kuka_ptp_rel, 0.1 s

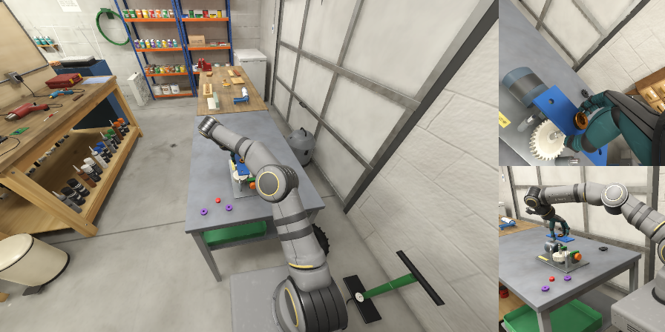R joints -3 53 45 50 114 -107 -61, 561 102 139, 0 0 -100, 5 -100 0, 42, tips 13 13 105, 20 67 105, 6 68 105. Torso joints 531. Base. Camera 22 147 627, 72 -11 -69, -15 -99 0

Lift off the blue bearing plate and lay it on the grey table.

PTP_REL {A1 3.81, A2 -1.63, A3 0.29, A4 4.63, A5 0.50, A6 2.70, A7 0.32}
GRIP(27.7)
